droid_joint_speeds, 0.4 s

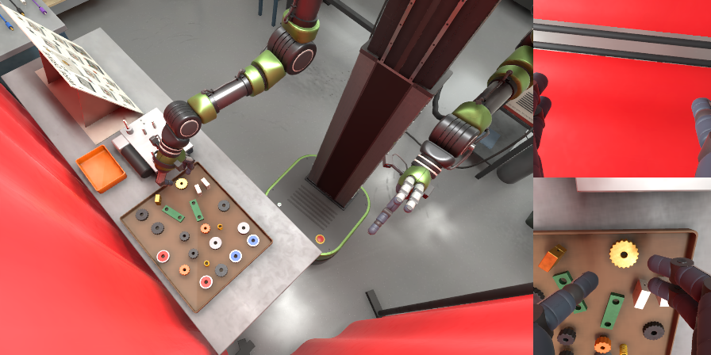R joints 12 3 84 10 -49 164, 534 -306 928, -2 0 -100, -100 0 2, 45, tips 0 -31 145, 12 31 146, -12 31 146. L joints -6 -55 140 -10 -31 12, 359 215 1216, 100 0 7, 7 0 -100, 126, tips 0 75 145, 12 -74 147, -12 -74 147. Torso joints 841. Base. Camera 723 144 1857, -36 -24 -90, -67 74 7

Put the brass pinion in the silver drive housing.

[0.00, 0.00, -0.01, 0.00, 0.02, 0.00, 0.68, 0.000, -0.024, 0.006, 0.000, 0.014, 0.004, 0.000, 0.014, 0.004, 0.00, 0.00, 0.00, 0.00, 0.00, 0.01, 0.00, 0.000, 0.000, 0.000, 0.000, 0.000, 0.000, 0.000, 0.000, 0.000, 0.000, 0.000, 0.000, 0.000]
